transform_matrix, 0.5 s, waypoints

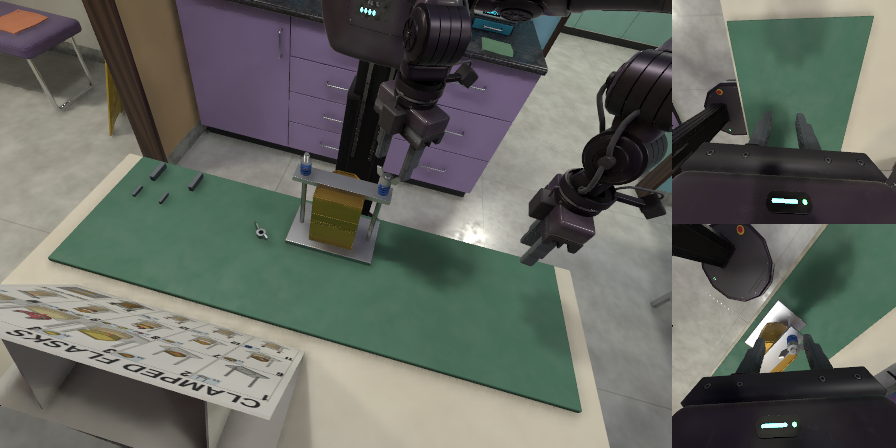R 393 79 1081, 0 -1 -100, 70 72 0, 55. L 454 337 1024, 0 0 -100, 99 -11 0, 34. Base. Camera 873 47 1466, -63 -6 -77, -24 96 12
right matrix: -0.716 0.698 0.000 0.393 0.698 0.716 -0.005 0.079 -0.004 -0.004 -1.000 1.081; gripper: 0.055
left matrix: 0.113 0.994 -0.002 0.454 0.994 -0.113 0.001 0.337 0.001 -0.002 -1.000 1.024; gripper: 0.034
base: 0.000 0.000 0.000

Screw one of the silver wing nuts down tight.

right matrix: -0.906 0.423 -0.002 0.423 0.423 0.906 -0.001 0.049 0.001 -0.002 -1.000 1.081
left matrix: 0.113 0.994 -0.003 0.454 0.994 -0.113 0.000 0.336 0.000 -0.003 -1.000 1.024
